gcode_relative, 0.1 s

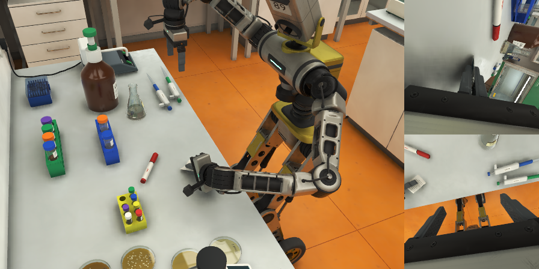R 458 -100 275, 0 0 -100, 0 -100 0, 110. L 507 174 21, 17 -84 -52, 9 -51 86, 3. Camera 796 966 871, -29 -71 -64, -93 37 2

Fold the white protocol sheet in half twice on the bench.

T2 G91 G1 X0.2 Y0.2 Z2.9 A0.0 B-0.1 C0.2 S18.4
